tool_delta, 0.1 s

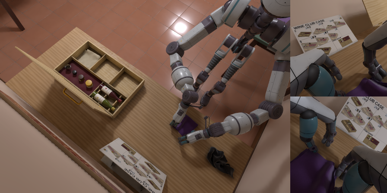R 344 1356 398, 1 100 0, -60 0 -80, 30, tips 21 33 153, 30 83 154, 6 83 155. L 382 1349 271, -38 92 9, 80 28 52, 29, tips 22 -33 153, 30 -83 155, 6 -83 155. Base. Camera 2197, 7 91 40, 100 -8 0

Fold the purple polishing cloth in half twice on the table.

R500500501500500500501t500500500i501500501m500499500 L497501500500500500501t500500500m500500500 B500500500
